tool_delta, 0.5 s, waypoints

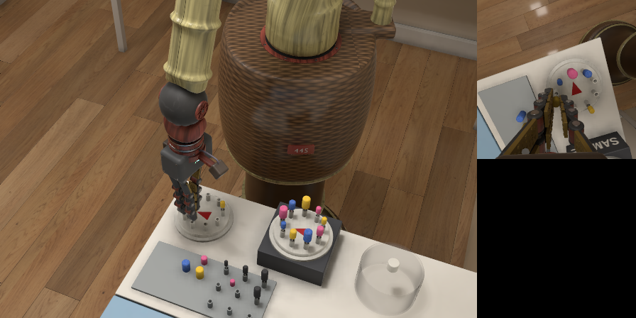R -84 973 790, 0 100 0, 62 0 78, 10. Camera 1058, 1 73 69, 100 -1 0

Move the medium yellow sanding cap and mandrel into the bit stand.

R500500520500500500490
